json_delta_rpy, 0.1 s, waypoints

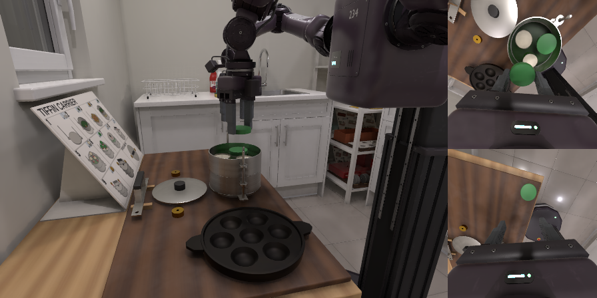R 398 -278 940, 0 1 -100, -86 -51 -1, 72. L 391 47 976, 0 1 -100, -68 -73 0, 53. Base. Camera 428 645 1115, 1 -95 -31, -100 0 -2

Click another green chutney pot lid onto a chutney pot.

{"right": {"position": {"x": 0.9, "y": -25.4, "z": -16.5}, "rotation": {"roll": -0.4, "pitch": -0.1, "yaw": 4.6}}, "left": {"position": {"x": -8.6, "y": -12.3, "z": -9.2}, "rotation": {"roll": -0.2, "pitch": 0.2, "yaw": 0.0}, "grip": 0.43}, "base": {"forward": 0.9, "left": -0.3, "turn_left": 0.0}}
